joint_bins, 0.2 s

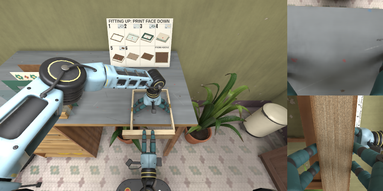R joints -13 18 -68 99 -100 -72 103, 334 -22 868, 100 -1 0, 0 -1 100, 47, tips 18 -32 131, 19 32 131, -19 32 131, -19 -31 131. L joints 90 -3 -119 66 -78 65 157, 479 -39 863, 0 3 -100, -1 100 3, 112, tips 18 87 120, 19 -91 115, -19 -91 115, -19 87 118. Torso joints 735. Base. Head 0 51. Camera 125 0 1429, 62 0 -78, 0 -100 0

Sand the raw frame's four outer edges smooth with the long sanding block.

122 159 135 147 133 129 140 74 128 128 128 128 128 128 128 128 128 128 128 128 128 128 128 129 128 128 129 255 128 128 128 128 128 128 128 128 128 128 128 128 128 128 128 128 128 128
